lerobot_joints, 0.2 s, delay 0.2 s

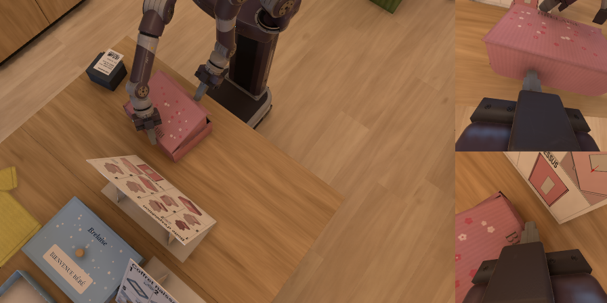R joints -20 87 -8 49 -145 -30 111, 651 97 88, 30 42 -86, 87 -48 7, 0. L joints -18 6 78 97 16 -47 0, 415 120 125, 71 -2 -71, -4 -100 0, 0. Torso joints 812. Base. Camera 923 621 1355, -31 -20 -93, -63 78 4
{"right_j1.pos": -20.1, "right_j2.pos": 87.3, "right_j3.pos": -8.2, "right_j4.pos": 48.8, "right_j5.pos": -144.8, "right_j6.pos": -30.3, "right_j7.pos": 110.6, "right_grip.pos": 0, "left_j1.pos": -18.1, "left_j2.pos": 6.0, "left_j3.pos": 78.2, "left_j4.pos": 97.4, "left_j5.pos": 15.8, "left_j6.pos": -46.7, "left_j7.pos": 0.4, "left_grip.pos": 0, "t1.pos": 812.3, "forward.pos": 0.0, "left.pos": 0.0, "turn_left.pos": 0.0}

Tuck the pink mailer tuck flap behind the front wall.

{"right_j1.pos": -20.1, "right_j2.pos": 87.3, "right_j3.pos": -8.2, "right_j4.pos": 48.9, "right_j5.pos": -144.8, "right_j6.pos": -30.6, "right_j7.pos": 110.7, "right_grip.pos": 0, "left_j1.pos": -18.1, "left_j2.pos": 5.6, "left_j3.pos": 77.4, "left_j4.pos": 97.5, "left_j5.pos": 16.2, "left_j6.pos": -45.8, "left_j7.pos": 0.0, "left_grip.pos": 0, "t1.pos": 812.3, "forward.pos": 0.1, "left.pos": 0.2, "turn_left.pos": 0.0}
